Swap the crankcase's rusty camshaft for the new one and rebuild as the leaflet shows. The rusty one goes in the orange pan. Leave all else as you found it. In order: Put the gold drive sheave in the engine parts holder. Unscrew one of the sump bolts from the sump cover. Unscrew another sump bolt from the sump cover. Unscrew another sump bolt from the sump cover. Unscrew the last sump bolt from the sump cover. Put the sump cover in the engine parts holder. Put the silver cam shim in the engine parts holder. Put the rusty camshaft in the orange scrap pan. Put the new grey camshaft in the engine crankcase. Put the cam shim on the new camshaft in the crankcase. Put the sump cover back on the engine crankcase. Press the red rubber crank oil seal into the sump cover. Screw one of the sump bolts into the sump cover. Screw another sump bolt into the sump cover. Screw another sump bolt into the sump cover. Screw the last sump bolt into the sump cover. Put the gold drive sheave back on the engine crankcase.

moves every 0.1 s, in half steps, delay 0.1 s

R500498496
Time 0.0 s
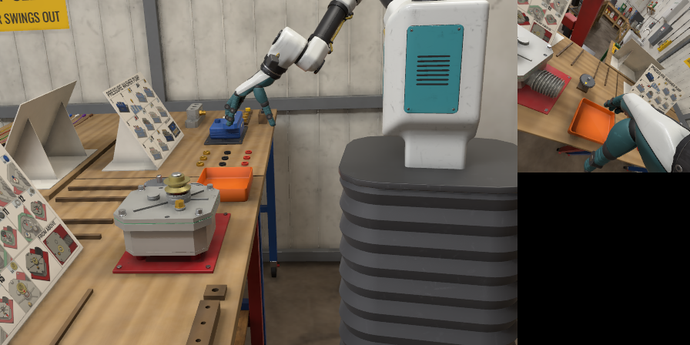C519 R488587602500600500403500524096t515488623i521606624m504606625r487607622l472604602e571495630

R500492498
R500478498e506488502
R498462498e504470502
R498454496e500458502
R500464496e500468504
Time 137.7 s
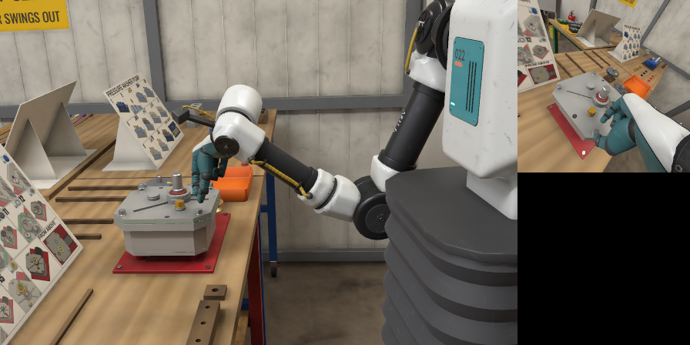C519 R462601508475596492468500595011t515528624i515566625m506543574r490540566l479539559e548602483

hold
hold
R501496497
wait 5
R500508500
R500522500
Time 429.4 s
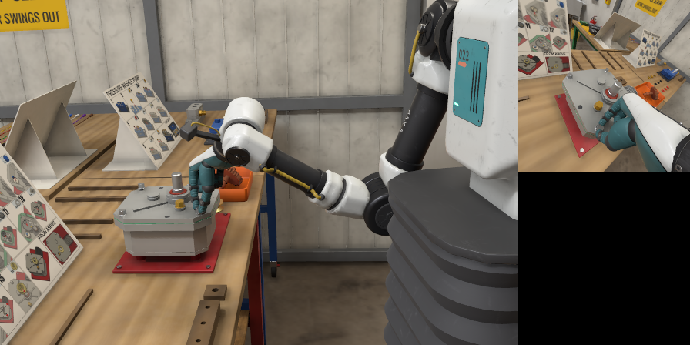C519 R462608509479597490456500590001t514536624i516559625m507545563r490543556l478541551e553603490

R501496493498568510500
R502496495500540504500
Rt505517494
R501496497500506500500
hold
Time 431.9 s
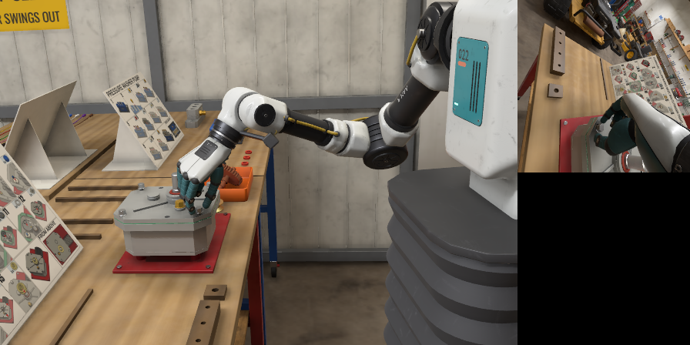C519 R463608509476596517445501417011t514528624i515566626m507543574r490540566l479539559e560581536

R500496504499396503500
R499496503496406497500
R496496502497418495500
R497496499497444495500
hold
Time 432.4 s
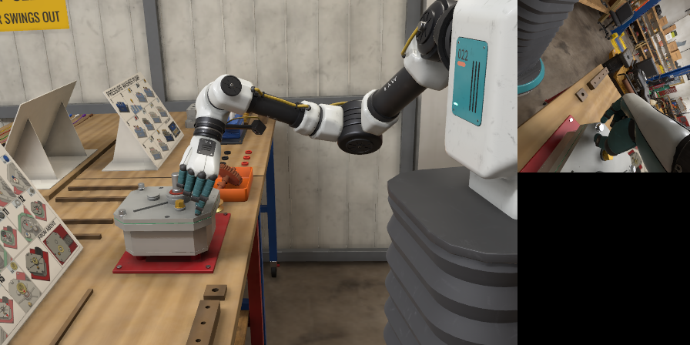C519 R462608509471596497511500401011t514528624i515566626m507543574r490540566l479539559e549577536

R504496498501494497500
hold
hold
R501498497500502500500t501505500i501494500
hold
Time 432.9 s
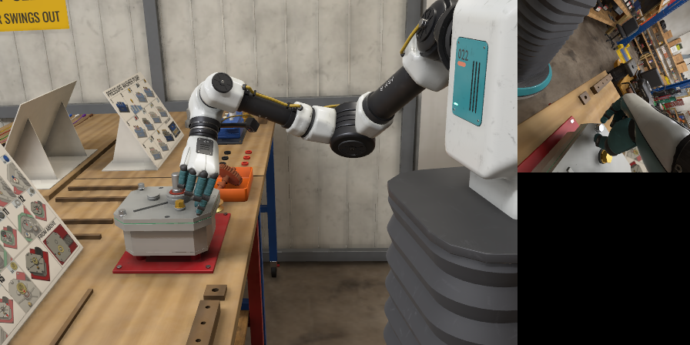C519 R462607509472596495517500401011t514528624i515565626m507543574r490540566l479539559e545577533

R501498497501504502500i501494500
R502496499501504502500t500504500i500494500
R502496499500504500500t500504500
R502496499500504500500t500504500i500499499
R501498497500508500500t500503499i501493498
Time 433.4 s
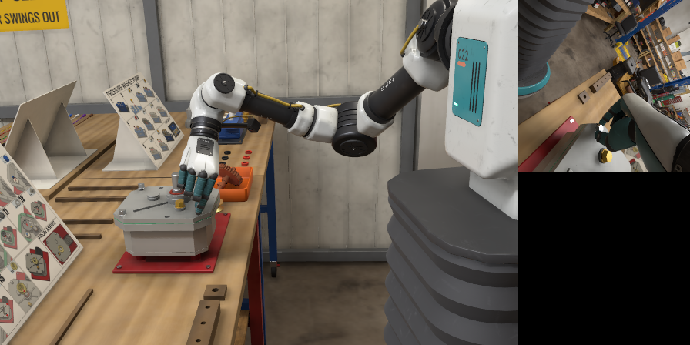C519 R462607509472596496514500401002t515534625i515560627m507543574r490540566l479539559e546577534

R501498497501514502500t501509497i502486496m500500498r500500498l500500499
R501498497502538504500t502515494i504480493m500500497r500500497l501500497
R503498496502562504500t502517494i504480492m500500497r500500497
R502498495499584503500m500500497r500500497l501501497
R502498495498598501500m500500497r500500497
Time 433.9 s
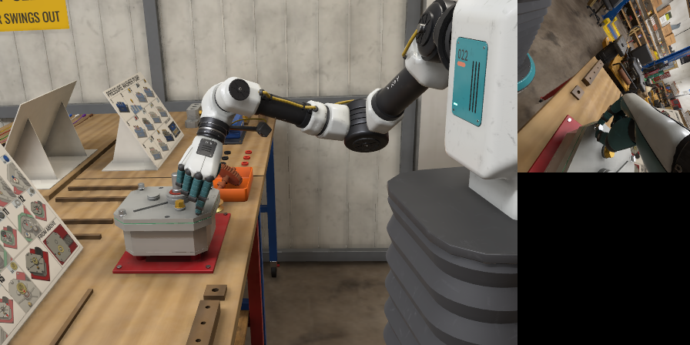C519 R462608508471595508476501403000t514535624i520557626m507543571r490540562l479540556e556576539

R500498496496606495500t504516494m500500497r500500497l500500498
R497496495493612490500t505516494m500500497r500500497l500500498
R496496497485618487500
R497496499479620488500t506516494m500500497r500501497l500501498
R498496501473620491500
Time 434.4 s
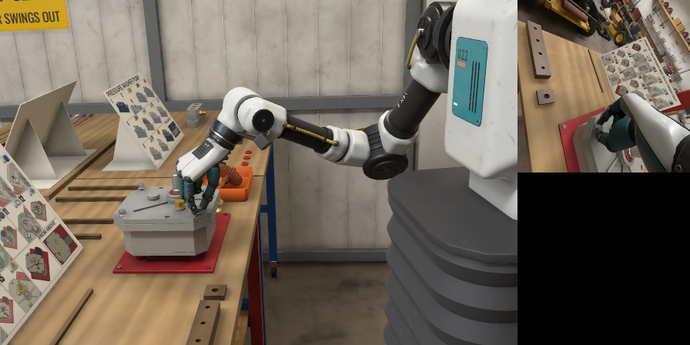C519 R462608509492598516408499462000t514535624i520557626m507544566r490540558l479540553e559592523

R501496502469622495500t506517494m500500497l500501498
R504496503465624501500t506517494m500501498r499501499
R505496502465622510500
R507496501468622517500
R508498498475624521500t507517494m500501499r500502499
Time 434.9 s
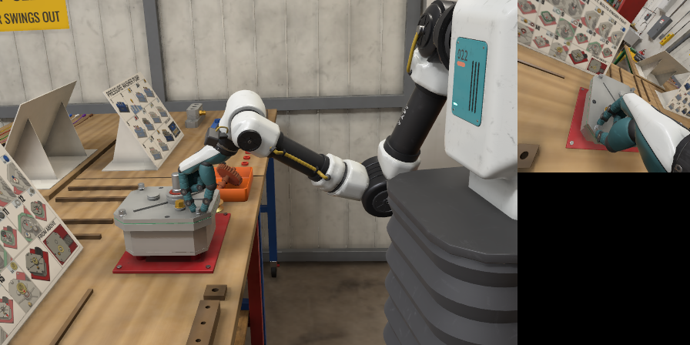C519 R462608509493599491419499558001t514535624i520557626m507544563r490542556l478541551e555601500

R508498494482618522500
R505496493487610519500
R503496492494592516500
R501496493498570510500t507517494
R501496493500542504500
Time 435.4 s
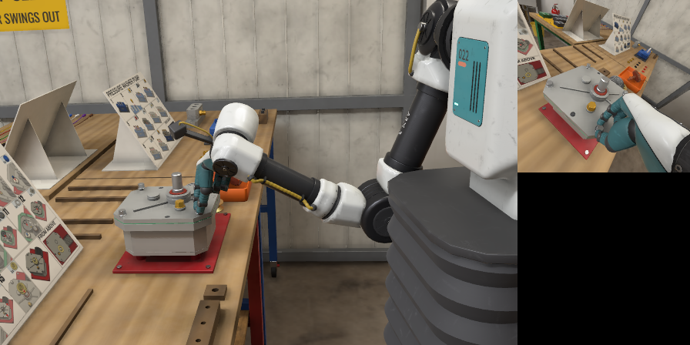C519 R463608509472596496484500599001t515535624i520557626m507545562r490543556l478541551e550602482

R500494496499520503500
Rt508517494
hold
hold
Rt505512496i499485494
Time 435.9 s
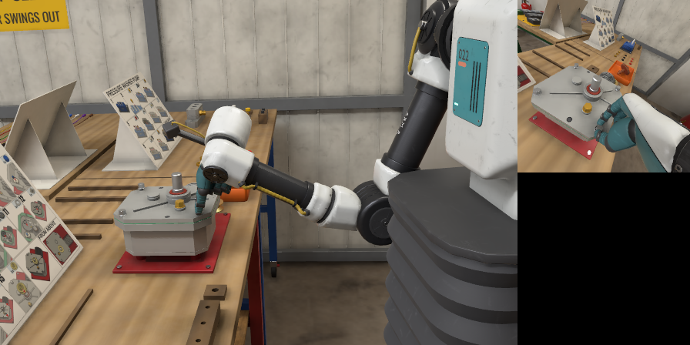C519 R463608509470596499497500600001t517535624i520557626m507545562r490543556l478541551e547602477

R498494496t501504499i499496499
R498494496500492500500t499499500i501501500
R499496498501478497500t500497500i502503500
R500496500501452493500t500495500i501506500m500500501
R501496502504426489500t499493500i498508499m500499505r500499502l501498503
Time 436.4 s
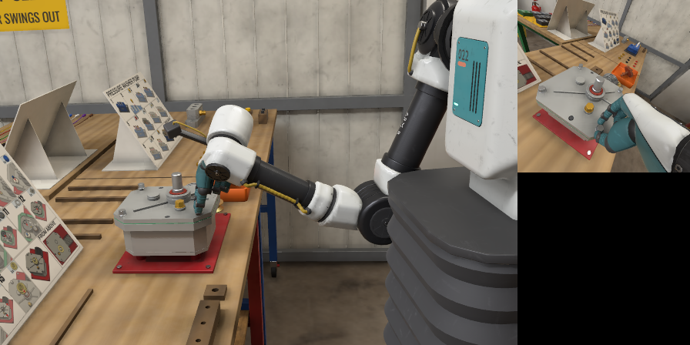C519 R462608509473596495483500598007t517531624i520561626m507545563r490543556l478541551e549602480

R499496503507404483500t499497500i497506499m500499506r500498506l500498505
R498496501513394481500i497502499m500500506r500499504l500499504
R496496497519388480500i497499500m500500506r500499507l500500502
R497496493524386480500m500499505r500499505l500500502
R496496491530388484500m500500502r500498503
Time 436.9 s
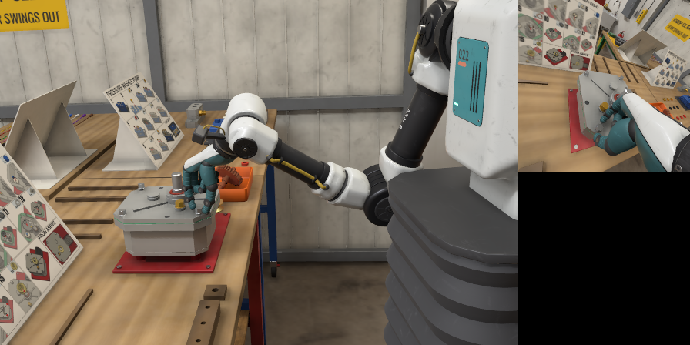C519 R462608509493599492419499558012t516528624i516566626m507544572r490541563l478540556e554601498

R498496492533386491500m499500502r500500502l500500502
R501498493534388497500t499500500r500500501
R505498493532388502500l501500502
R506498495527388509500
R507498497521386512500
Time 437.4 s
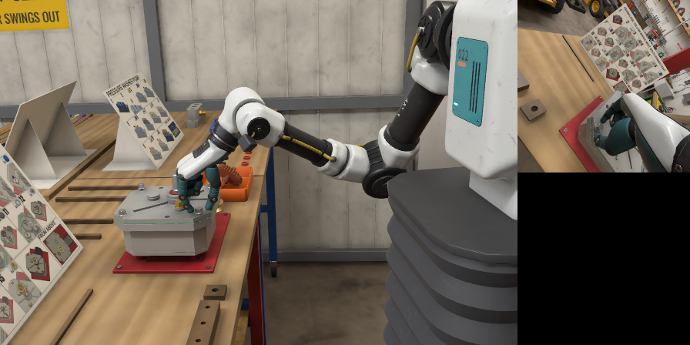C519 R462608509495598517406500467011t515528624i515565626m506544574r490540566l479539559e558595517

R506498499515388513500
R504498500510392511500
R503498501503394507500
R501498502499396503500
R499496503496406497500
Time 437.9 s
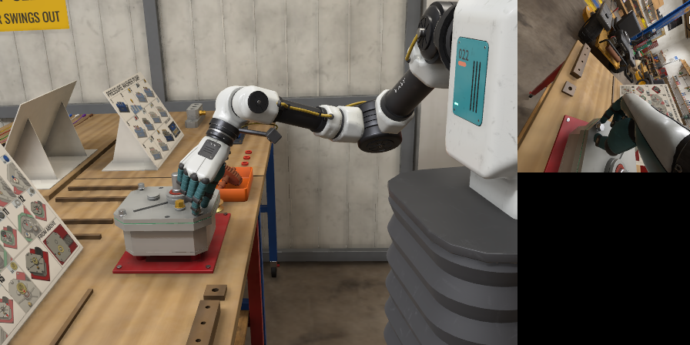C519 R463608509471595511468501405011t515528624i515565626m506544574r490540566l479540559e559577539

R496494502497418495500
R498496501497444495500
hold
hold
R504496498502500499500
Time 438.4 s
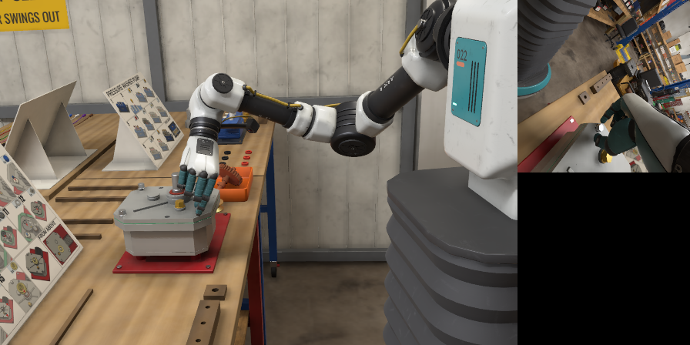C519 R462608509472596495517500401011t515528624i515565626m506544574r490540566l479540559e546577534

hold
hold
Rt500505500i500494500
R499498498500502500500
R501498497500504500500i500494500
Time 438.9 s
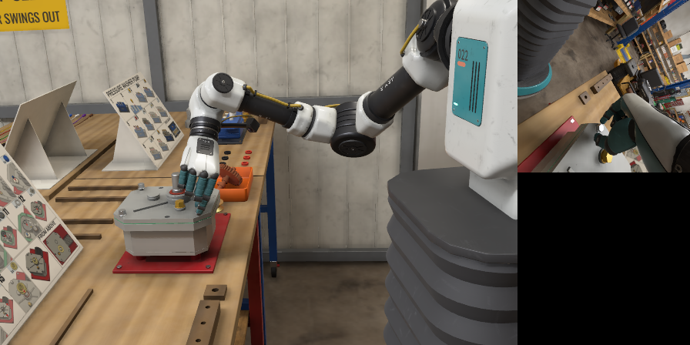C519 R462608509472596495517500401007t515531624i515563626m506544574r490540566l479540559e545577533

R502498499500504500500t500504500i501494500
R502496499500504500500t500504500i500499499
R502498499500504500500t500504500
R502498499501508502500t500502499i501493498
R501498497501516502500t501508497i502486496m500499498r500500498l500500499
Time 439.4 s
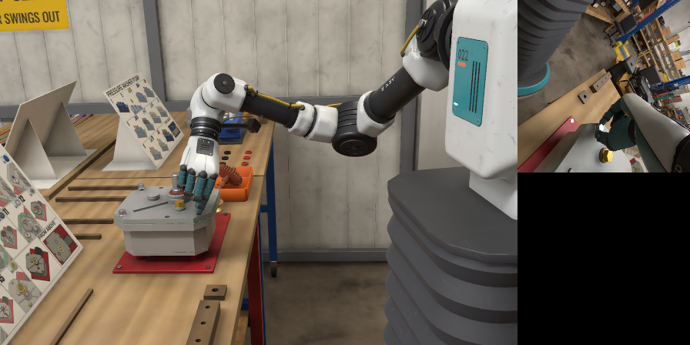C519 R462608509472596497512500401002t515535625i515560626m506544574r490540566l479540559e547577534

R503496496502538504500t502514495i504480494m500500497r500500497l500500497
R503498496502562504500t502516494i504479492m501500497r500500497
R503498496501584502500m501500497r500500497l501500498
R502498495498598501500m500500497r500500497l501501498
R500496496496606495500t504516494i500481492m500500497r500500497l501501498
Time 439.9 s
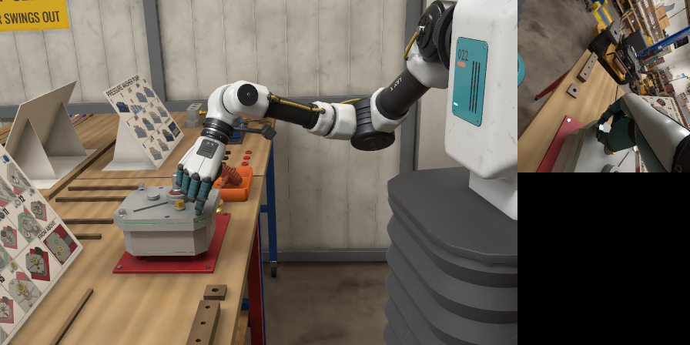C519 R462608509472596510468501405000t513536624i519558626m507544570r490540562l479540556e556576539

R497496495491612491500m500500497r500500497l500500498
R495496498485618487500t505516495m500500497r500500497l500500498
R496496500481622487500
R497496504473624491500i503481493m500500497r500501498l500501498
R500496504469622495500
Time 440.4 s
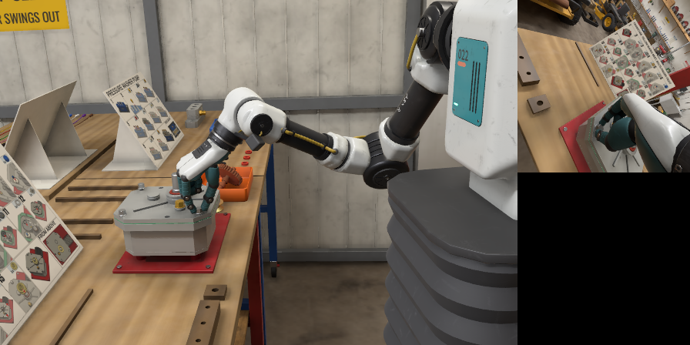C519 R462608509497599512402499481000t516536624i516558626m506544566r490540558l479541552e558594517

R503496505466622503500
R504496505467622509500t501515494m500501498r499501499l500501499
R508498503470622516500
R509498500475620521500
R510498497482616522500t501517494r500502499
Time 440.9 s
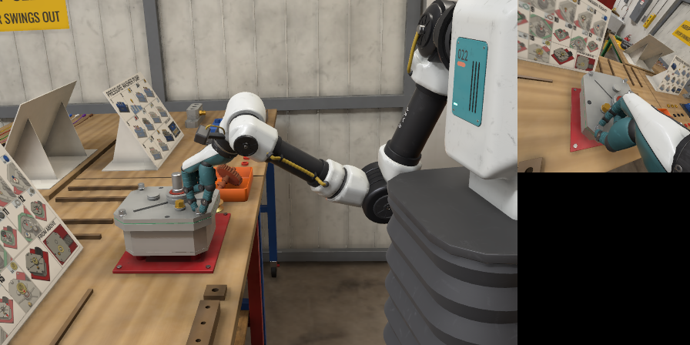C519 R462608509490599490426500567001t516535624i516558626m507545563r490541556l478542551e555601500

R508498494490610520500
R505496493496590515500
R504496494500566509500
R503496496500540504500
hold
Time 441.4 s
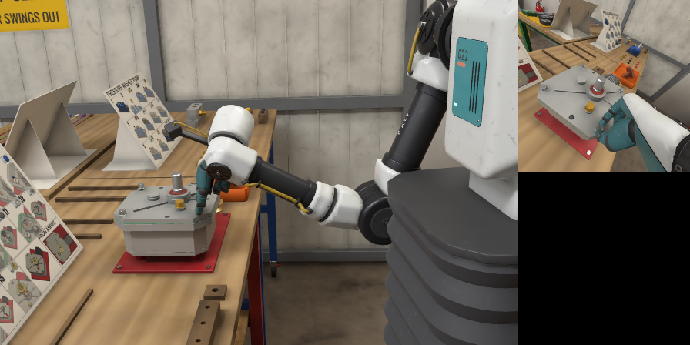C519 R462608509471596499495500600001t516535624i516558626m507545563r490543556l478542551e547602478

hold
R504496498500500500500
hold
Rt501512496i502487495
Rt500503499i500496499
Rt500499500i500501500
R502496499500492500500t500497500i500503500
R502496499501476497500t500495500i499506500m500500501
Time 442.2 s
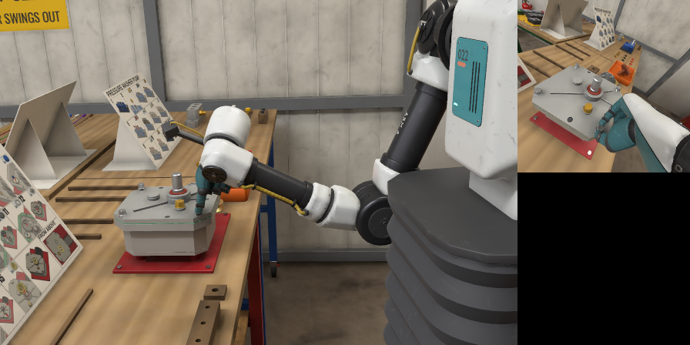C519 R463608509471596499497500600003t516534624i516559626m507545563r490543556l478542551e547601477

R500496500501450493500t500493500i499508499m500501504r500499502l500499501
R498496501504424489500t500496500i500505499m500499506r500498506l501498505
R497496504507402483500i500502499m500497506r500498505l500498504
R496496502513392481500i500499500m500499506r500497504l501498506
R496494497519388480500m500500505r500498503
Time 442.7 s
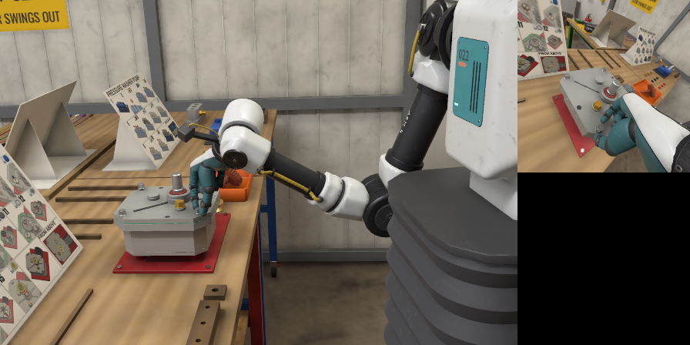C519 R462608509483598489444500583012t515528624i515566625m507543570r490541561l478540555e552603488

R497494493524386482500m500500502r500499503l501500504
R497494490531386485500m499500502
R498496492533386491500r500501502l500500501
R500498491534386497500
R504498494531386505500
